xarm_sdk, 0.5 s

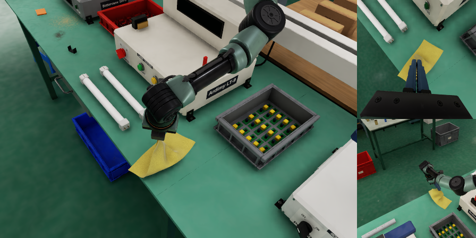R 447 -170 104, -40 -9 -91, -3 100 -9, 2. Camera 910 -89 696, -66 -5 -75, -12 99 5
arm.set_servo_cartesian([447.4, -170.0, 104.2, -174.6, -23.9, 179.3])
arm.set_gripper_position(19)

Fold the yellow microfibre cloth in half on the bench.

arm.set_servo_cartesian([469.5, -191.0, 71.4, -178.6, -16.9, 178.8])
arm.set_gripper_position(0)
